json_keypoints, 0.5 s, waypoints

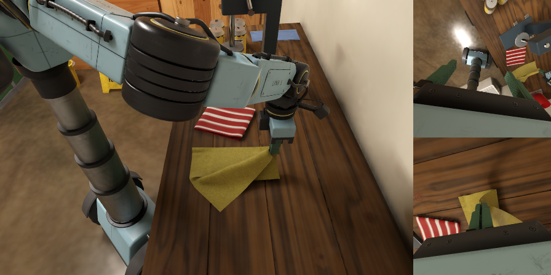R 313 -549 979, 0 0 -100, -69 -73 0, 2. L 421 -1 1375, 0 0 -100, 0 -100 0, 110. Camera -87 -791 1484, 43 55 -71, 74 -67 -7
{"right": {"points": [313.7, -548.6, 1098.6, 321.0, -540.8, 978.5, 305.6, -557.1, 978.6]}, "left": {"points": [421.3, -0.7, 1494.7, 421.4, -65.7, 1374.7, 421.4, 64.3, 1374.7]}}

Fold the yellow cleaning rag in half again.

{"right": {"points": [353.6, -507.4, 1061.2, 361.7, -498.8, 941.2, 345.1, -516.4, 941.3]}, "left": {"points": [421.5, -0.7, 1494.6, 421.5, -65.8, 1374.6, 421.5, 64.2, 1374.6]}}
